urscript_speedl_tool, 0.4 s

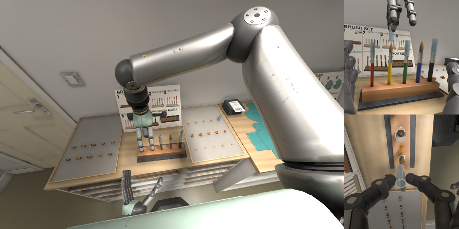R -117 460 302, 0 100 -1, 14 -1 -99, 12, tips 0 -17 144, 23 90 139, 0 13 147, -23 90 138. L -123 538 122, 19 -31 93, 98 0 -20, 126, tips 0 76 145, 23 -74 147, 0 -74 147, -23 -74 147. Base. Head -8 48. Camera 702, 0 74 67, 100 0 0

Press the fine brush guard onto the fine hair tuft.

speedl(in_tool([0.004, 0.008, 0.014, -0.05, -0.04, 0.00]), a=5) # right
rq_move(255) # right
set_thumb([0.000, 0.000, 0.000]) # right
set_index([0.000, 0.000, 0.000]) # right
set_middle([0.000, 0.000, 0.000]) # right
set_ring([0.000, 0.000, 0.000]) # right
speedl(in_tool([0.000, 0.000, 0.000, 0.00, 0.00, 0.00]), a=5) # left
rq_move(0) # left
set_thumb([0.000, 0.000, 0.000]) # left
set_index([0.000, 0.000, 0.000]) # left
set_middle([0.000, 0.000, 0.000]) # left
set_ring([0.000, 0.000, 0.000]) # left
set_base([0.000, 0.000, 0.000])
set_head([0.00, 0.00])
